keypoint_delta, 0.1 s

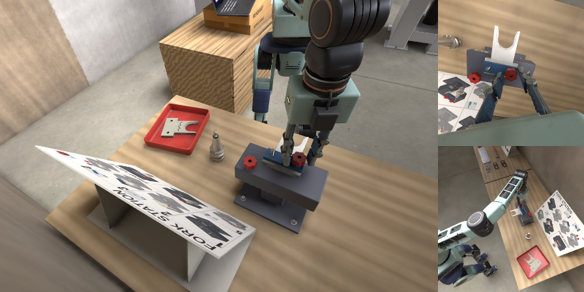R 147 397 300, 0 100 0, 100 0 -4, 40. Camera 579, -5 76 65, 100 7 0

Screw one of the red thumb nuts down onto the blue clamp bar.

R500500501505500471494501525
